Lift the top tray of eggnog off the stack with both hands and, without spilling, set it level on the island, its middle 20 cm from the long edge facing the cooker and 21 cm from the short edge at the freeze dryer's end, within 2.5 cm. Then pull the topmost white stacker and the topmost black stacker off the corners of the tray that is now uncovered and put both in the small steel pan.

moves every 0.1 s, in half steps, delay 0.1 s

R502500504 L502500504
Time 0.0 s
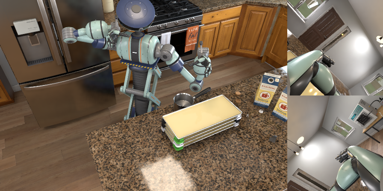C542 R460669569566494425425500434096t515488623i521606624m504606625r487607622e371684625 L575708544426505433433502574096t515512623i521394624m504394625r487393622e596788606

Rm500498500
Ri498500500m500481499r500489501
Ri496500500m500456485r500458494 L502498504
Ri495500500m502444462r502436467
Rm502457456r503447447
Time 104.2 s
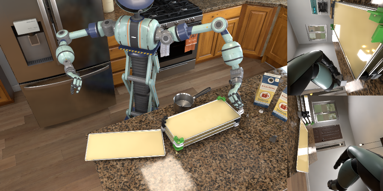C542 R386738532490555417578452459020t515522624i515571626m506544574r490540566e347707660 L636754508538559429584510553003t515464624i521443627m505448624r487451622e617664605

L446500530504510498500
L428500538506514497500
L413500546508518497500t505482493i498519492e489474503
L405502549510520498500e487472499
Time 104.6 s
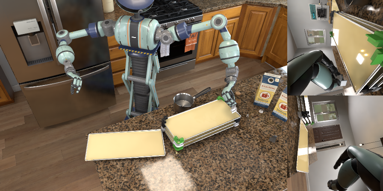C542 R386738532490554417578452459020t515522624i515571626m506544574r490540566e347707660 L624754515534561428588506546003t515464624i521443627m505448624r487451622e615658609

L401502550510522498500
L401502550510522495500
L401502550510520495500
L401502553510520498500
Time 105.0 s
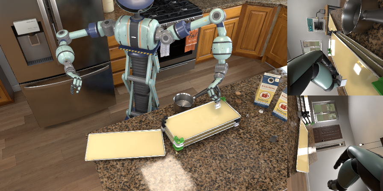C542 R386738532490554417578452459020t515522624i515571626m506544574r490540566e347707660 L598754526524566428595500531003t515464624i518442627m505450623r487451622e613651613

L399502552510522498500
L401502550510522498500e497498492
L402502549510522498500e499504489
L405504549510520498500e508516491
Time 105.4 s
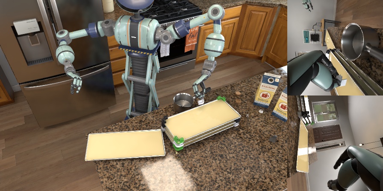C542 R386738532490554417578452459020t515522624i515571626m506544574r490540566e347707660 L578755536515570430598497517003t515464624i518442627m505450623r487451622e611649615

L419514542508518497500e519534485
L439530534507514498500e524548470
L463546520506508500500e522556452
L481558510503506500500t503482493i502520491m499500500
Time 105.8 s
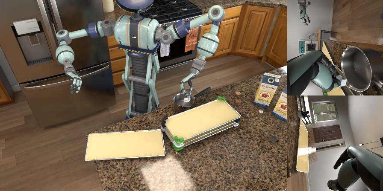C542 R386738532490554417578452459020t515522624i515571626m506544574r490540566e347707660 L561761544508574433600494505003t515464624i518442627m505450623r487451622e614655612

L494560500
L503556500
L506546500t504481493i494515494
L506536503t506481493m501504498
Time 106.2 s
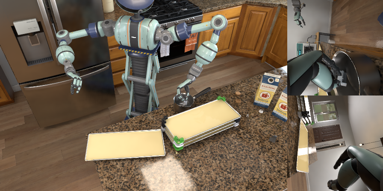C542 R386738532490555417578452459020t515522624i515571626m506544574r490540566e347707660 L559774544507574433600494504003t513464624i526446625m503447625r487451622e617665603

L506524503
L506516503i498518492
hold
Lt505482494i500520492m500501500
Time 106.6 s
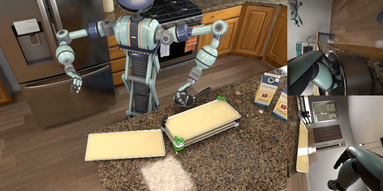C542 R386738532490554417578452459020t515522624i515571626m506544574r490540566e347707661 L559778544507574433600494504003t515464624i521443626m504449624r487451622e617668601

hold
hold
hold
hold
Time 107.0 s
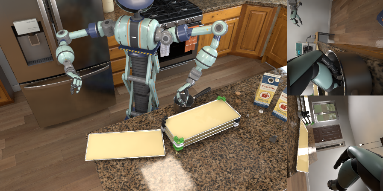C542 R386738532490554417578452459020t515522624i515571626m506544574r490540566e347707660 L559777544507574433600494504003t516465624i524444626m504449624r487451622e617668601

L506500503
L509500502
hold
L506500503
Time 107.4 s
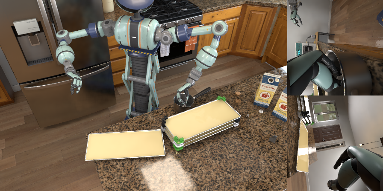C542 R386738532490555417578452459020t515522624i515571626m506544574r490540566e347707660 L560777544507574433600494504003t516465624i525445626m504449624r487451622e617668601

hold
hold
Lt503490497i497509496
Lt500499500i500500501m500500501
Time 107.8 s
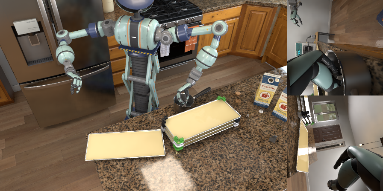C542 R386738532490554417578452459020t515522624i515571626m506544574r490540566e347707660 L560777544507574433600494504004t516465624i524444626m504449624r487451622e617668601

Lt500501500i500499500m500499500r500499500
hold
Lt500501500i500500499m500498500r500498500
Li500499500m500498500r500498500
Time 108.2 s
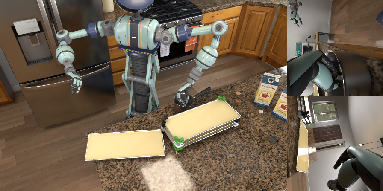C542 R386738532490554417578452459020t515522624i515571626m506544574r490540566e347707660 L560778544507574433600494504007t515467625i525443627m504448624r487450622e617668601

Lt500504499i501495499m500494500r500494500
Lt500508499i499490498m500489500r500492500
Lt500510500i498489499m500486501r500488500
Lt500509500i498490500m500487501r500485500
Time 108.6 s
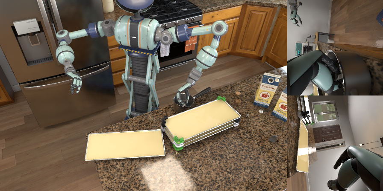C542 R386738532490554417578452459020t515522624i515571626m506544574r490540566e347707660 L560777544507574433600494504019t515472624i524436625m504440624r487444622e617668601

Lt500505500i498495500r500487500
Lt500501500i498498500m500496500
Lt500499500
hold
